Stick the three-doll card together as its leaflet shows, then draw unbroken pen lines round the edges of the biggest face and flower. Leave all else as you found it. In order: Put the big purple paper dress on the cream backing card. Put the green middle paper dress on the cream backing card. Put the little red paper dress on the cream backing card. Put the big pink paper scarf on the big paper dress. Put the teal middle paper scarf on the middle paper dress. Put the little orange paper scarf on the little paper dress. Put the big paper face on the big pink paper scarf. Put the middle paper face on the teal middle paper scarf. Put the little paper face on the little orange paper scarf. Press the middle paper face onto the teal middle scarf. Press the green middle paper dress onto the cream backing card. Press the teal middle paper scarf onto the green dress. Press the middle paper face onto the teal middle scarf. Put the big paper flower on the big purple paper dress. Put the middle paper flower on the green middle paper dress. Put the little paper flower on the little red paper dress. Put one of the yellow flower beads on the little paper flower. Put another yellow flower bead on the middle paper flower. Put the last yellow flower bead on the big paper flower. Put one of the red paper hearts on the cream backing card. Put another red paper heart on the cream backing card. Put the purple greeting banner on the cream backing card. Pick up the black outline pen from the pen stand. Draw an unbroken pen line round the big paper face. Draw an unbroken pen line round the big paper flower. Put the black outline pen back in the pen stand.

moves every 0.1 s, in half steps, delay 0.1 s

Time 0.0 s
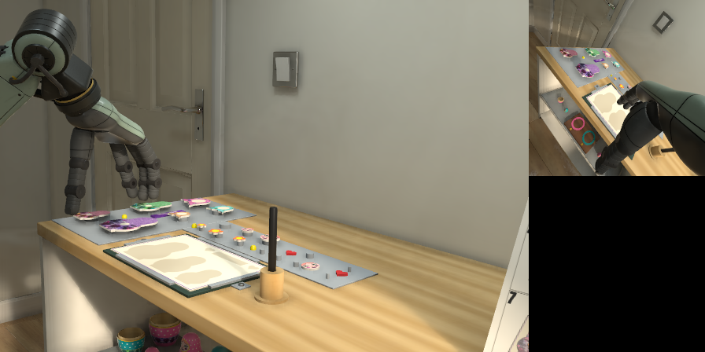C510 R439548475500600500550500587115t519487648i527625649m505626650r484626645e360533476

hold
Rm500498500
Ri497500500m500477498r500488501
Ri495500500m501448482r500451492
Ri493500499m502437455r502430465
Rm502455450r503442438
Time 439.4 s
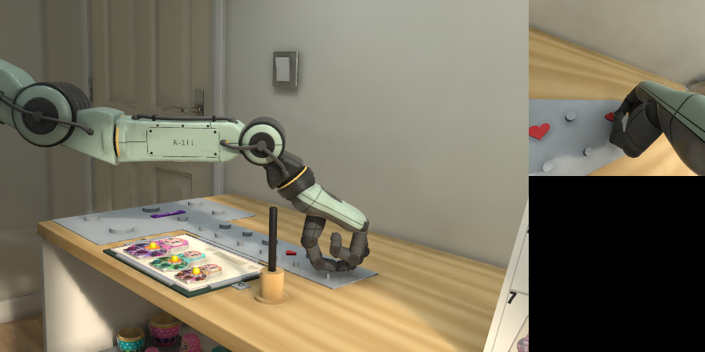C510 R532581486503600500600497500000t522548628i525563630m508553578r487550569e415517487

hold
hold
hold
hold
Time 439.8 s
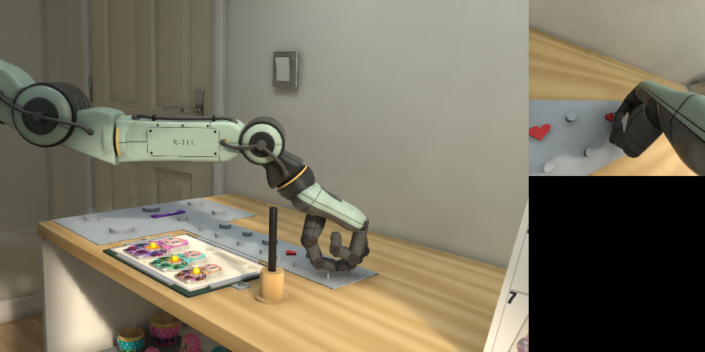C510 R532581487503600500600497500000t522548628i525563630m508553578r487550569e415517487

hold
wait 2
R499508502
R501508498
R502508496
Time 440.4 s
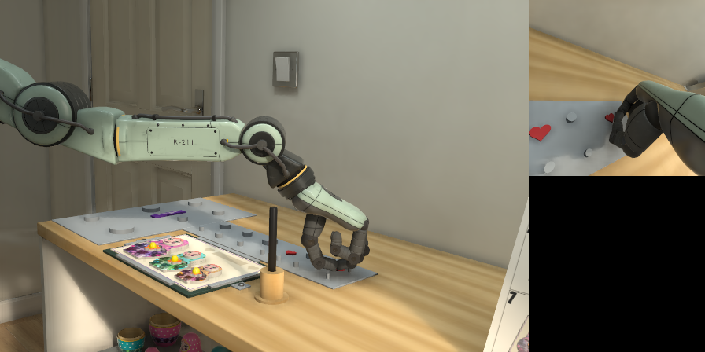C510 R532581487503600500600497501000t522548628i526562630m508553578r487550569e415517487

R502506496
Ri500497499
hold
hold
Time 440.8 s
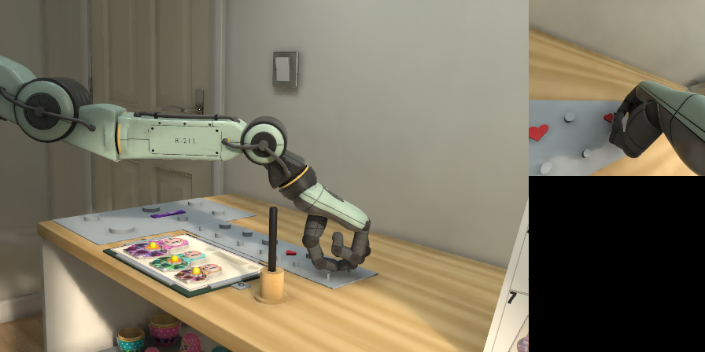C510 R533581486503600499600497501000t522548628i525562630m508553578r487550569e416515487

R500504500
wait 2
R500502500
R500498500
R500494500
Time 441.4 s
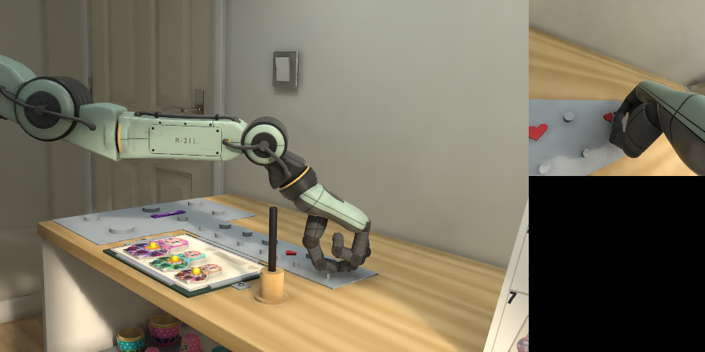C510 R533581486503600499600497501000t522548629i525562631m508553578r487550569e416515486

R498490499
R498492499
hold
hold
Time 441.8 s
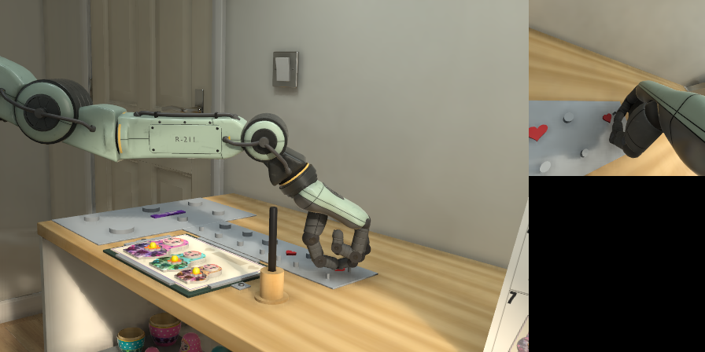C510 R532580486502600499600498501000t522548629i525562631m508553578r487550569e416516486

hold
R502496505501494498500t501502498i501498498m500500501r500500501
R503494512499488497500t501497499i500504499m500500502r500499504
R505496513499486497500t500492501i499510500m500499509r500498508
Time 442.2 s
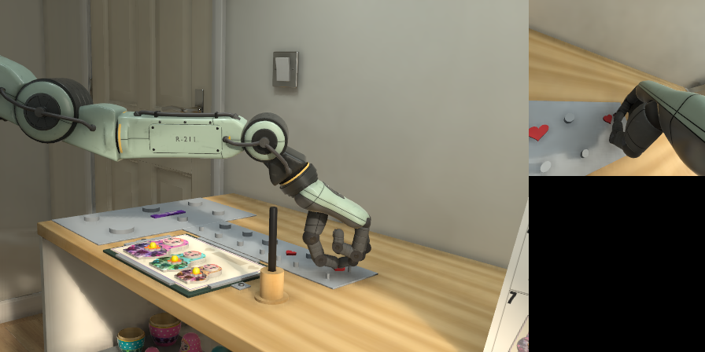C510 R533579487503600499600497506000t522547628i526563630m508553579r487550571e416515486

R505498513502486496500t500491501i498511500m500500507r500498508
R504498511502488496500m500500507r500499506
R503500508501490498500i499503500m500500503
R502498505501492498500m500500503
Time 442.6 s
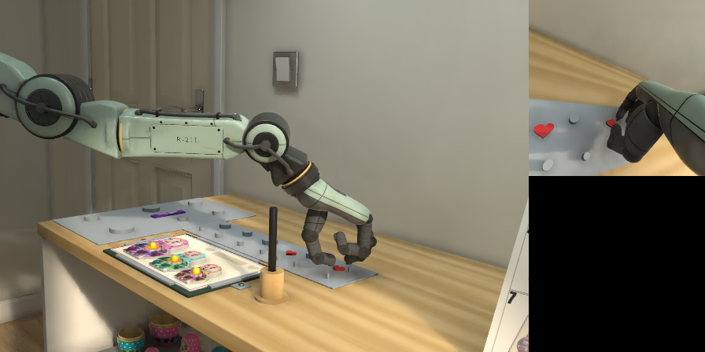C510 R534579490505600500599495515005t522539629i524574630m508553588r487548579e417513486

hold
R499500502
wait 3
R499502502
hold
